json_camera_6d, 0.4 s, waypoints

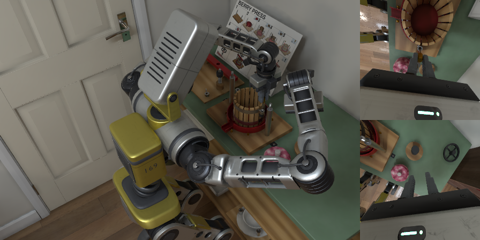R 415 -5 1225, 38 50 78, 91 -5 -41, 28. L 318 -84 1430, 9 69 72, 85 -43 31, 13. Base. Camera 1198, -9 -69 -72
{"right": {"position": [0.415, -0.005, 1.225], "rotation": [0.165, -0.865, 0.474, 0.910, -0.051, -0.411], "gripper": 0.028}, "left": {"position": [0.318, -0.084, 1.430], "rotation": [-0.520, -0.582, 0.625, 0.849, -0.430, 0.306], "gripper": 0.013}, "base": [0.000, 0.000, 0.000]}

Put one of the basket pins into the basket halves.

{"right": {"position": [0.415, -0.005, 1.225], "rotation": [0.166, -0.865, 0.474, 0.910, -0.051, -0.411], "gripper": 0.028}, "left": {"position": [0.319, -0.068, 1.450], "rotation": [-0.521, -0.582, 0.625, 0.849, -0.430, 0.307], "gripper": 0.000}, "base": [0.000, 0.000, 0.000]}
